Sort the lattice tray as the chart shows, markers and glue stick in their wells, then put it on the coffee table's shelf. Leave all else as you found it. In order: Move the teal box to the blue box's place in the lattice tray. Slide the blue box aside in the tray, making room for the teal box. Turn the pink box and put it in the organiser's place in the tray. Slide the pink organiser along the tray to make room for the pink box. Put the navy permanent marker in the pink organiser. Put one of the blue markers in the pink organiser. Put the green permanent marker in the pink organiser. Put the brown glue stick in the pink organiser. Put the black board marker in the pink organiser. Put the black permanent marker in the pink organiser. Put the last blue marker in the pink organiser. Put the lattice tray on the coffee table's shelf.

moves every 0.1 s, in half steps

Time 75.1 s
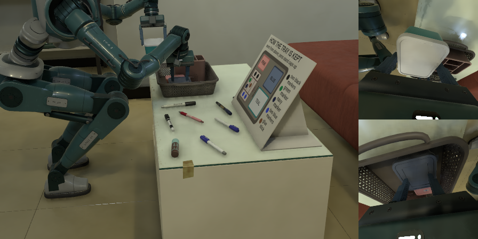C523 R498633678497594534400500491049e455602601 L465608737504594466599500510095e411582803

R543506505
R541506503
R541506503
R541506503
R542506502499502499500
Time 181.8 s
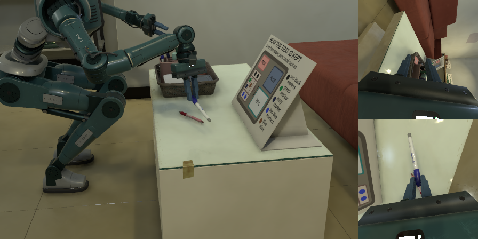C523 R507621590511599488409505458014e432587575 L479604786585531457505414449038e363562822

R474456602530504512500e521466495
R474458602530504512500e521466495
R474458602533504512500e521466498
R476458604533504512500e521472501
R474460605533504512500e521488509
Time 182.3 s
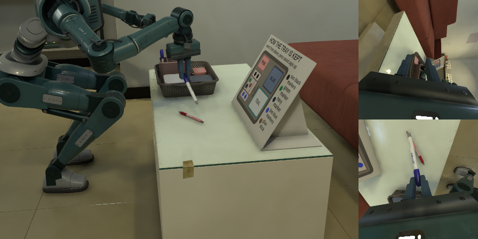C523 R501610617501599515407507463014e438579574 L479604786585531457505414449038e363562822

R473460607531504511500e522496515
R476462607531504511500e522496515
R476462607533504512500
R474464605533504512500
R474464605533504512500
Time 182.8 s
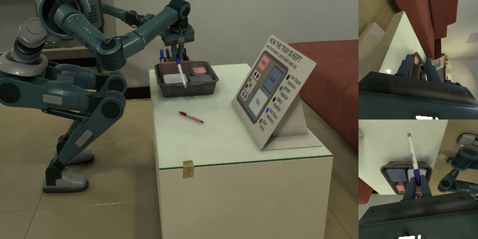C523 R495601643493591540405507468014e444580579 L479604786585531457505414449038e363562822

R474466605533504512500
R476466607531504511500
R476468607531506511500
R474468605533506512500
R474470605533504512500
